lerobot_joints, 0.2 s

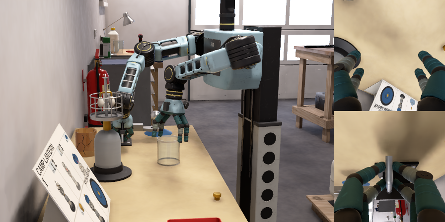R joints 85 8 -122 71 -95 90 -104, 470 -152 67, -7 -56 -83, 99 -16 3, 7, tips 18 -12 131, 19 11 131, -19 11 131, -19 -12 131. L joints 111 68 -127 136 -107 75 -163, 364 250 166, 13 10 -99, -60 80 0, 99, tips 19 58 131, 19 -57 131, -19 -57 132, -19 57 131. Torso joints 724. Base. Camera 783 1776 614, -25 -94 -22, -97 26 0
{"right_j1.pos": 84.6, "right_j2.pos": 7.6, "right_j3.pos": -121.8, "right_j4.pos": 71.3, "right_j5.pos": -95.4, "right_j6.pos": 89.9, "right_j7.pos": -103.6, "right_grip.pos": 6, "right_thumb_x.pos": 18.5, "right_thumb_y.pos": -12.1, "right_thumb_z.pos": 131.0, "right_index_x.pos": 18.6, "right_index_y.pos": 11.2, "right_index_z.pos": 131.2, "right_middle_x.pos": -18.6, "right_middle_y.pos": 11.3, "right_middle_z.pos": 131.2, "right_ring_x.pos": -18.6, "right_ring_y.pos": -11.6, "right_ring_z.pos": 131.0, "left_j1.pos": 111.0, "left_j2.pos": 67.7, "left_j3.pos": -127.2, "left_j4.pos": 136.2, "left_j5.pos": -107.4, "left_j6.pos": 74.8, "left_j7.pos": -162.8, "left_grip.pos": 88, "left_thumb_x.pos": 18.7, "left_thumb_y.pos": 57.6, "left_thumb_z.pos": 131.2, "left_index_x.pos": 18.6, "left_index_y.pos": -57.5, "left_index_z.pos": 131.2, "left_middle_x.pos": -18.6, "left_middle_y.pos": -57.4, "left_middle_z.pos": 131.5, "left_ring_x.pos": -18.6, "left_ring_y.pos": 57.5, "left_ring_z.pos": 131.1, "t1.pos": 724.2, "forward.pos": 0.0, "left.pos": 0.0, "turn_left.pos": 0.0}

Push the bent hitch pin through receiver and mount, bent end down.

{"right_j1.pos": 84.7, "right_j2.pos": 8.1, "right_j3.pos": -122.2, "right_j4.pos": 71.8, "right_j5.pos": -95.6, "right_j6.pos": 90.1, "right_j7.pos": -103.4, "right_grip.pos": 0, "right_thumb_x.pos": 18.5, "right_thumb_y.pos": -3.2, "right_thumb_z.pos": 127.8, "right_index_x.pos": 18.6, "right_index_y.pos": -2.0, "right_index_z.pos": 125.2, "right_middle_x.pos": -18.6, "right_middle_y.pos": -1.6, "right_middle_z.pos": 125.3, "right_ring_x.pos": -18.6, "right_ring_y.pos": 0.4, "right_ring_z.pos": 125.9, "left_j1.pos": 111.0, "left_j2.pos": 67.7, "left_j3.pos": -127.2, "left_j4.pos": 136.3, "left_j5.pos": -107.4, "left_j6.pos": 74.8, "left_j7.pos": -162.8, "left_grip.pos": 88, "left_thumb_x.pos": 18.7, "left_thumb_y.pos": 56.9, "left_thumb_z.pos": 131.2, "left_index_x.pos": 18.6, "left_index_y.pos": -56.9, "left_index_z.pos": 131.2, "left_middle_x.pos": -18.6, "left_middle_y.pos": -57.4, "left_middle_z.pos": 131.5, "left_ring_x.pos": -18.6, "left_ring_y.pos": 57.7, "left_ring_z.pos": 131.1, "t1.pos": 724.3, "forward.pos": -0.2, "left.pos": -0.1, "turn_left.pos": 0.0}
